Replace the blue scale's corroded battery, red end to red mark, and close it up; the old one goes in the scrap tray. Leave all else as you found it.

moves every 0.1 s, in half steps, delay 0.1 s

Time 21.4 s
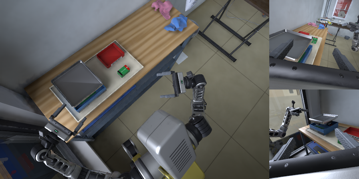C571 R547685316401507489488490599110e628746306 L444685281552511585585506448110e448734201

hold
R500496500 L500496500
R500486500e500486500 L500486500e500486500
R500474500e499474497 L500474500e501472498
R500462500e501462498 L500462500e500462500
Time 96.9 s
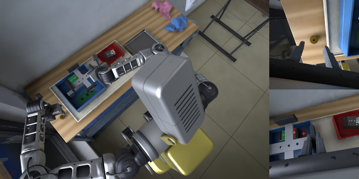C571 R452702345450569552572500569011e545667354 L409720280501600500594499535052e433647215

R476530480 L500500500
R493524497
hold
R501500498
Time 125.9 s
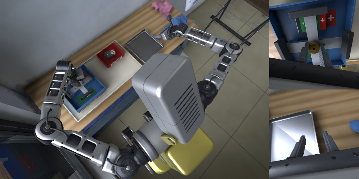C571 R558716426456577546572499570048e638660356 L434713325500600500596500529027e437644254

L498500495499612502500
L498500495499612502500
L497500497499612502500
L497500497499612502500e499502497
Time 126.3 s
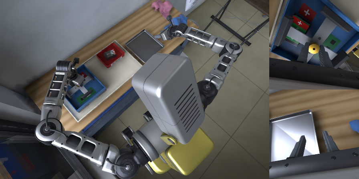C571 R558716426456577546572499570048e638660356 L434713325500600500585500447027e437646254

L495500496499612502500
L495500496499612502500
L495500496499612502500
L495500497501612503500
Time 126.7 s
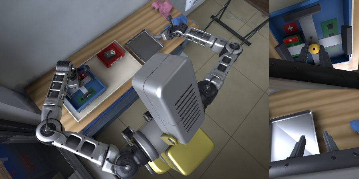C571 R558716426455577546572499570048e638660356 L434713325500600500516500401027e437648253

L495500497502612501500
L495500497502614501500e499498497
L496500498502614501500
L496500498502612501500
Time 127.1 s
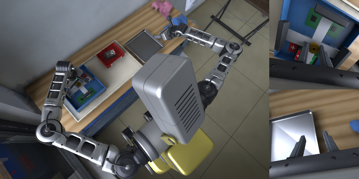C571 R558716426455577546572499570048e638660356 L434713325501600500435500424027e436649253

L496500498502604501500
L496500500500564500500
L497500501500522500500
hold
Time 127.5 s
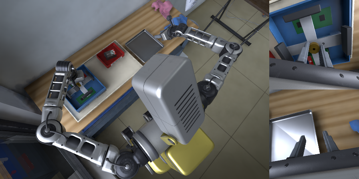C571 R558716425455577546572499570048e638660356 L434713325500600500403500474027e436650253

hold
L498500499500500500514
L498500499500500500512
hold
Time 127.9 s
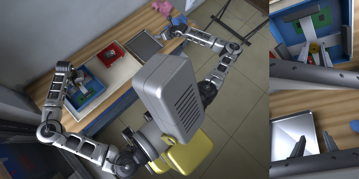C571 R558716426455577546572499570048e638660356 L434713324500600500403500475040e436650253

hold
L499500502500474500500
L499500502500428500500
L500500500500398500500
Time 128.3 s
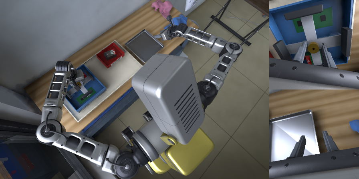C571 R558716426456577546572499570048e638660356 L434713325500600500408500460039e436650253

L500500500502390501500e500490500
L500500500500388500500
L500500500500388500500
L500500500500388500500
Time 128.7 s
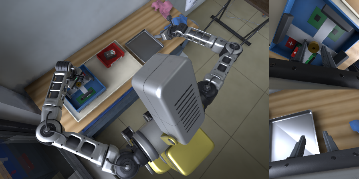C571 R558716426455577546572499570048e638660356 L434713325500600500469500405039e436648253

L500500500500388500500
L500500500500388500500
L500500500500388500500e502490501
L500500500500388500500
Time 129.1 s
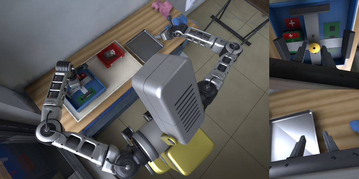C571 R558716426456577546572499570048e638660356 L434713325500600500552500414039e437648253

L500498500500390500500
L500500500502390501500
L500500500502388501500e502488501
L500500500500388500500
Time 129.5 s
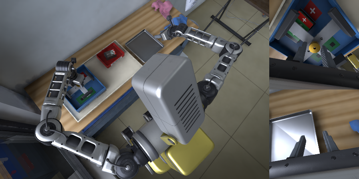C571 R558716426456577546572499570048e638660356 L434713325499600500598501482039e437646253

L500498500500388500500
L501500498500388500500
L500500500500388500500
L500500500500388500500
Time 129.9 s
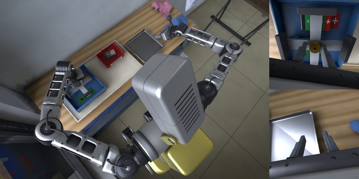C571 R558716426455577546572499570048e638660356 L434713324500600500578500563039e437644254

L500500500500388500500e504486502
L500500500500388500500
L500498500500388500500
L500500500500414500500
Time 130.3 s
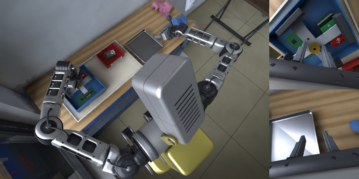C571 R558716426455577546572499570048e638660356 L434713324500600500503500600039e438642254

L500500500500460500500
L500500500500490500461
hold
hold
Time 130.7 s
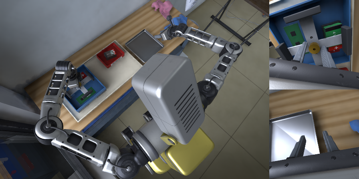C571 R558716426456577546572499570048e638660356 L434713325500600500474500597028e438641255

hold
L501500498500526500500
L501500498500572500500
L501500498498602499500
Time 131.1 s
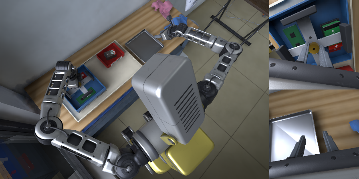C571 R558716426456577546572499570048e638660356 L434713325500600500489500599027e438641254

L501500498498610499500
L501500498500612500500e498504499
L502500496500612500500
L500500496500612500500
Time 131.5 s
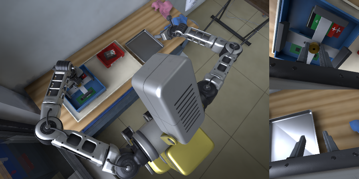C571 R558716426455577546572499570048e638660356 L434713325500600500566500575027e438643254

L500500496499612502500
L500500496499612502500
L498500495499612502500
L498500495499612502500
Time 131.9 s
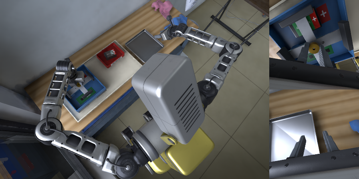C571 R558716426456577546572499570048e638660356 L434713325500600501600500500027e437645254

L498500495499612502500e499500497
L496500494499612502500
L495500496499612502500
L495500496499612502500
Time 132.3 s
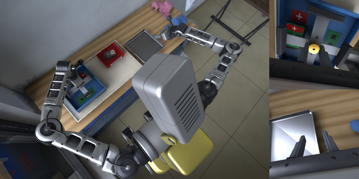C571 R558716426455577546572499570048e638660356 L434713325501600501566500425027e437646253

L495500496499612502500
L495500497501612503500
L495500497501612503500
L495500497501612503500e499500497
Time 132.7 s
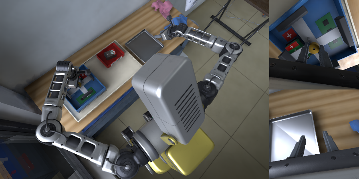C571 R558716426455577546572499570048e638660356 L434713325501600500487500401027e436648253

L494500499502612501500
L494500499502612501500
L496500500502612501500
L496500500502588501500
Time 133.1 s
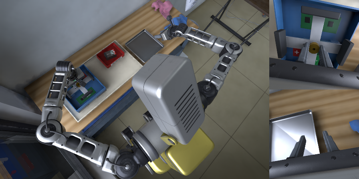C571 R558716426455577546572499570048e638660356 L434713324501600500417500444027e436649253

L496500500502544501500
hold
hold
R487526514499500502503
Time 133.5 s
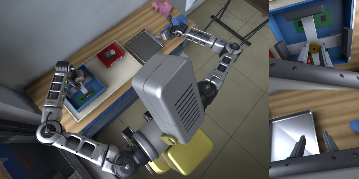C571 R558716426455577546572499570048e638660356 L434713324501600500405501468027e436650253

R476548529499500502496
R477554527498500499500
R483546518
R489540510
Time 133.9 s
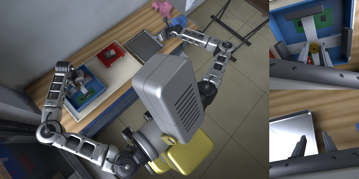C571 R554726431455577545572500570044e632664360 L434713324501600500405501468027e436650253

R496534505
R499520502
hold
hold
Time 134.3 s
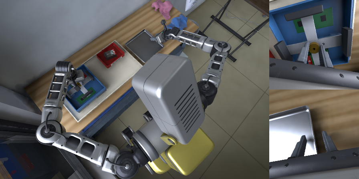C571 R553732432455577546572500570044e629666361 L434713324501600500405501469027e436650253

R500498500500500500460 L497500501499504502519
R500500500500500500460
R500500500500500500464
R500500500
R500496500 L500496500
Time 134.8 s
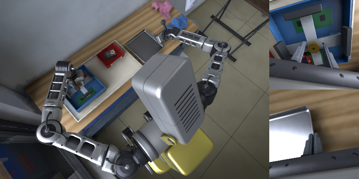C571 R553732432455577546572500570002e629666361 L434713325500600500405500470046e436650253

R500478500 L500478500
R500456500 L500456500
R498442499 L501446498e503470499
R500446500 L501450498
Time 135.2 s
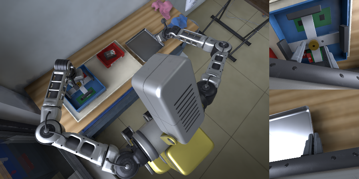C571 R553727432456577546571499570002e630665361 L434708325500600500405500470046e436648253

R500466500 L500470500
L500490500
hold
hold
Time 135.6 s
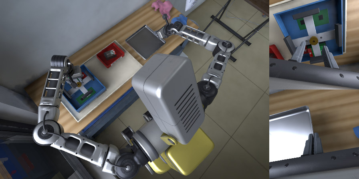C571 R553720432456577546572499570002e631663360 L434701325500600500405500470046e437644253

R493468492498500504500 L496492489509456504507
R484434486 L494482480518412508514
R475402478 L493476473523400508500
R466394469 L495478473524400505507
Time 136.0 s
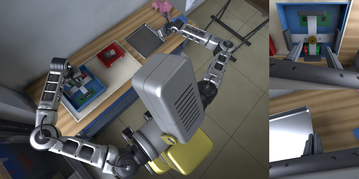C571 R551713430455577546572500570003e632662360 L433699322496600506419500441060e435643247

R444416450 L494478475527398499500e493486444
R420448430e469486519 L494478475530398496507e496486447
R409476421 L494478475531400494500
R406490417 L494478475535402492507
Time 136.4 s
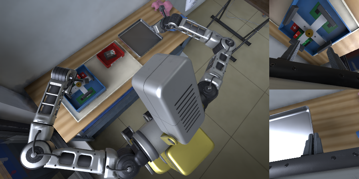C571 R539696420456577546572500569002e628658362 L432694317485597519483516403074e433640234

R404498416497500501500 L494478475539404487500
R404498416 L495476473541404483507
R405498415e417502523 L495476473541406482500
R405498415e408500519 L496476476545408479507
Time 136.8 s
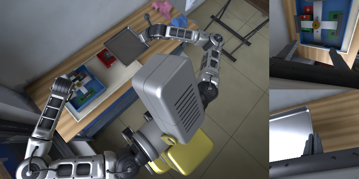C571 R518695402456577547572499569002e613659369 L430689311475592531553540426088e433641223

R405498415497498503500e399496513 L496478476548410476500
R405500415 L495478473552412473508
R406496417 L495476473554414470500
R407498415 L495476473554418468507e511510452
